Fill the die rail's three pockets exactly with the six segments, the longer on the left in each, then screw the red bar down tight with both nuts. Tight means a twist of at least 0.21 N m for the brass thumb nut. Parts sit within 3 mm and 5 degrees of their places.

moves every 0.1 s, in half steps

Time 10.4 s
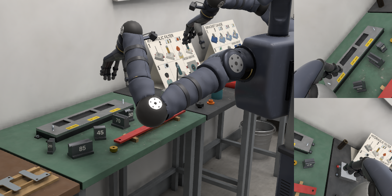C518 R548588703500600500442500582096t515488623i521606624m504606625r487607622l472604602e624550734 L475610633500600500557500418096t515512623i521394624m504394625r487393622l472396602e505610552

hold
R500494500 L500494500
R500482500e500482500 L500482500e500482500
R500466500e500464500 L500464500e500466500
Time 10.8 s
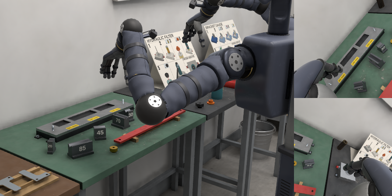C518 R547585704500600500442500582096t515488623i521606624m504606625r487607622l472604602e624549734 L475607633500600500557500418096t515512623i521394624m504394625r487393622l472396602e505609552

R501452499e500454500 L501452499e499454501
R503448500e501454499 L503448500e497452500
R501454499e501456499 L501454501e499454501
R500458500e500460500 L500458500e500458500
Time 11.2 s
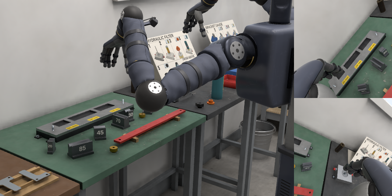C518 R548575703500600500442500582096t515488623i521606624m504606625r487607622l472604602e625539734 L475596633500600500557500418096t515512623i521394624m504394625r487393622l472396602e504599552

R500460500e500460500 L500460500e500460500
R500466500e499462501 L500466500e501464499
R501480501e498472504 L500480500e506476497
hold
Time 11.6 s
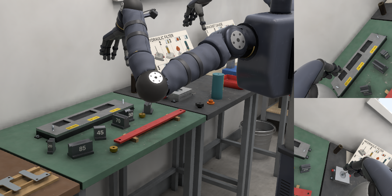C518 R548569703500600500442500582096t515488623i521606624m504606625r487607622l472604602e624531734 L475590633500600500557500418096t515512623i521394624m504394625r487393622l472396602e505591552

R500500500
hold
hold
hold
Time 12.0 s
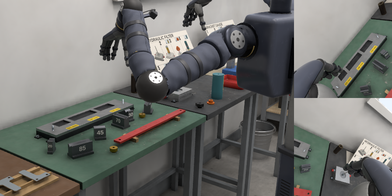C518 R547569703500600500442500582096t515488623i521606624m504606625r487607622l472604602e624531734 L475591633500600500557500418096t515512623i521394624m504394625r487393622l472396602e505591552

B499500503
B496500510
B492500520
L502498496 B488500530
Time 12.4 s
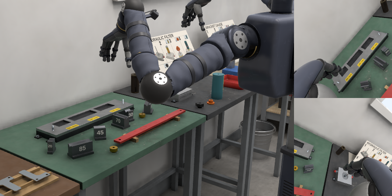C518 R546569699500600500439500579096t515488623i521606624m504606625r487607622l472604602e622531733 L476591626500600499561500420096t515512623i521394624m504394625r487393622l472396602e508591547

L502498493 B484499539
R500498494 L502498493 B480499548
B477499556
L503498497 B474499562
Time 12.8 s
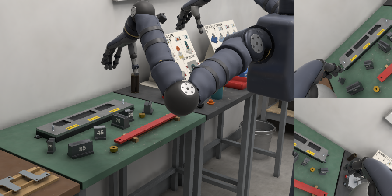C518 R540569679500600500428500569096t515488623i521606624m504606625r487607622l472604602e612531725 L483591596500600500572500430096t515512623i521394624m504394625r487393622l472396602e525591526

B471498569
R503498497 B469498574
B468498577
L503500497 B467498578
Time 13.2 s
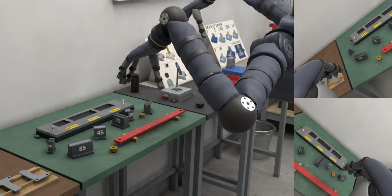C518 R538569649500600500414500551096t515488623i521606624m504606625r487607622l472604602e598531711 L501591555500600500586500448096t515512623i521394624m504394625r487393622l472396602e557591497

B467497581
B467497581
R501500501 B467497578
B468498575
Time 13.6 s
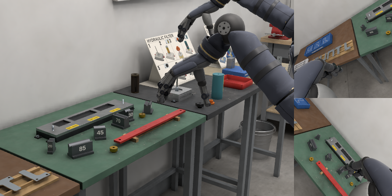C518 R544569617500600500404500529096t515488623i521606624m504606625r487607622l472604602e587531691 L531591517500600500596500471096t515512623i521394624m504394625r487393622l472396602e599592474

B469498572
B471498568
B474498563
R500500503 B477498555
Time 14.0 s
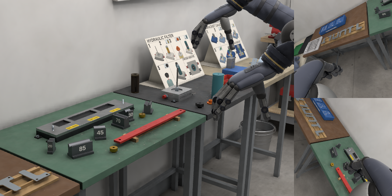C518 R555569593500600500400500509096t515488623i521606624m504606625r487607622l472604602e581531673 L562591492500600500600500490096t515512623i521394624m504394625r487393622l472396602e638592463

B480499547
L496498504 B484499537
R497500506 B488499529
L496500504 B492499521
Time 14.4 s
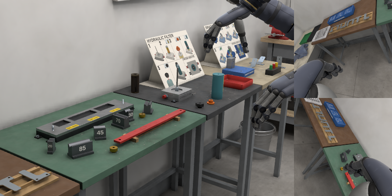C518 R562569581500600500400500499096t515488623i521606624m504606625r487607622l472604602e580531662 L580590481500600500600500501096t515512623i521394624m504394625r487393622l472396602e661591461

B496499511
R497502503 B502499503
L497500503 B511499500
B521499501
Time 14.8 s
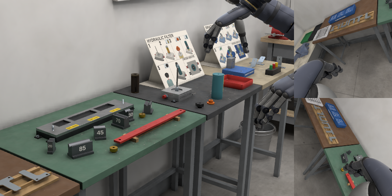C518 R561569581499600500400499498096t515488623i521606624m504606625r487607622l472604602e578531662 L578590481500600500600500501096t515512623i521394624m504394625r487393622l472396602e662591461

L491502503 B532500504
B542500506
B550500504
B556500503
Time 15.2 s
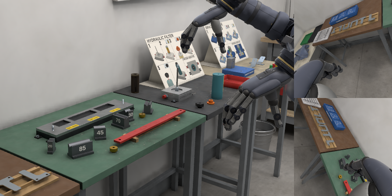C518 R541569580500600500400500498096t515488623i521606624m504606625r487607622l472604602e561531661 L559591480500600500600500502096t515512623i521394624m504394625r487393622l472396602e646591460

B562500503
B565500503
B567500502
B567500502
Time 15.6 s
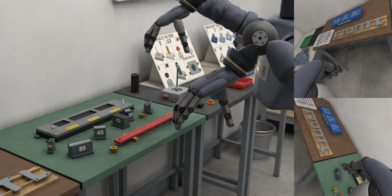C518 R512569579500600500400500498096t515488623i521606624m504606625r487607622l472604602e533531660 L531591480500600500600500502096t515512623i521394624m504394625r487393622l472396602e618591460

B566501502
B562501503
R503498500 B557501501
B550500499
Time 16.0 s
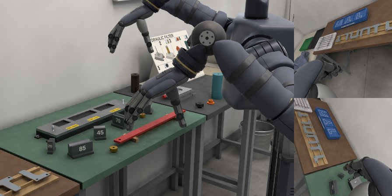C518 R486569578500600500400500497096t515488623i521606624m504606625r487607622l472604602e506531659 L505591478500600500600500503096t515512623i521394624m504394625r487393622l472396602e592591459

B541500499
B532500501
B522500501
B511500500
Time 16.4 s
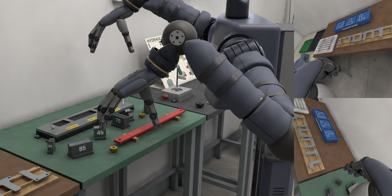C518 R473569577500600500400500497096t515488623i521606624m504606625r487607622l472604602e491531658 L492591478500600500600500503096t515512623i521394624m504394625r487393622l472396602e577591458

B503500496
B500500485
B499500470
R497500506 L496498504 B499500457
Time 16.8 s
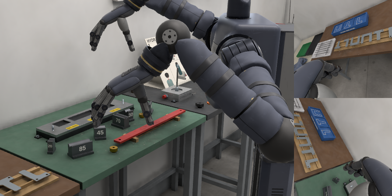C518 R474569583500600500400500502096t515488623i521606624m504606625r487607622l472604602e493531662 L487591483500600500600500497096t515512623i521394624m504394625r487393622l472396602e571591459

B500500447
L496500504 B500500438
B500500431
B500500427
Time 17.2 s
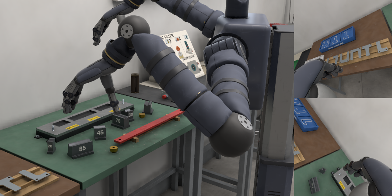C518 R473569605500600500402500521096t515488623i521606624m504606625r487607622l472604602e507531677 L467591504500600500598500478096t515512623i521394624m504394625r487393622l472396602e547591463

R503500503 L501498501 B500500425
B500500426
L500500503 B500500429
B500500434
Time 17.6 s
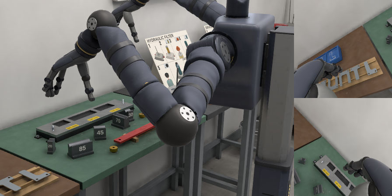C518 R478569629500600500409500542096t515488623i521606624m504606625r487607622l472604602e527531692 L450591532500600500590500457096t515512623i521394624m504394625r487393622l472396602e519591474

B499500442
R503498497 B499500453
R502498496 L502498496 B500500465
L502500496 B500500477
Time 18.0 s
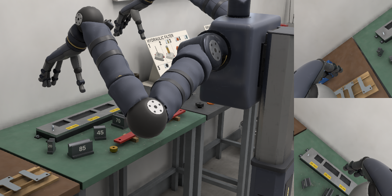C518 R484569642500600500416500554096t515488623i521606624m504606625r487607622l472604602e542531699 L443590549500600500584500446096t515512623i521394624m504394625r487393622l472396602e502591485

R497500497
L500500497
L502500496
hold
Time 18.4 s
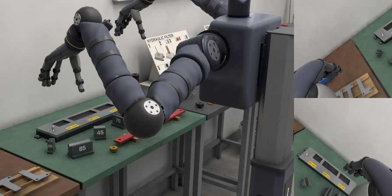C518 R484569642500600500416500554096t515488623i521606624m504606625r487607622l472604602e544531700 L443591550500600500584500445096t515512623i521394624m504394625r487393622l472396602e500591486

R500500500
hold
hold
hold
hold
